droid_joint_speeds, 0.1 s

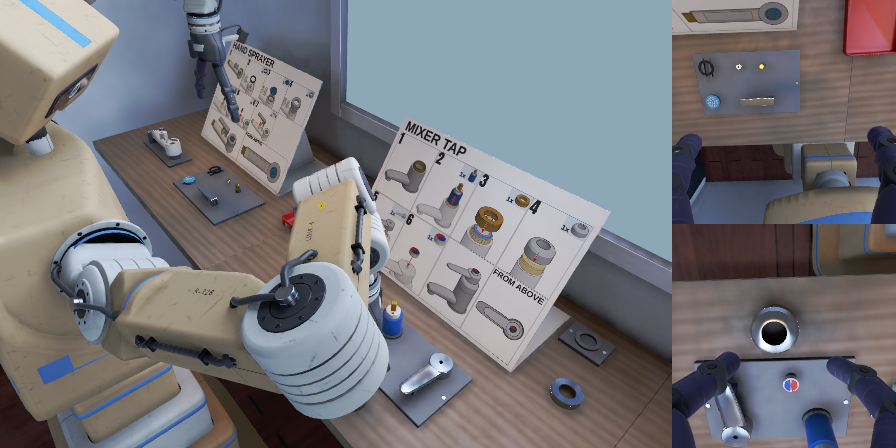R joints 156 65 -138 131 -84 24 61, 282 -410 78, 1 0 -100, 8 100 0, 68, tips 0 -43 146, 0 42 147. L joints 155 1 -126 75 -83 66 -123, 381 147 271, 0 0 -100, 0 -100 0, 126, tips 0 75 146, 0 -74 147. Torso joints 380. Base. Camera -17 -727 677, 50 61 -62, 77 -64 0

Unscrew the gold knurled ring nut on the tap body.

[-0.04, -0.37, 0.26, -0.14, 0.08, 0.31, 0.83, 0.46, 0.000, 0.000, 0.000, 0.000, 0.000, 0.000, 0.01, -0.01, -0.01, -0.01, 0.00, 0.02, -0.01, 0.00, 0.000, 0.000, 0.000, 0.000, 0.000, 0.000, -0.003, 0.000, 0.000, 0.00]
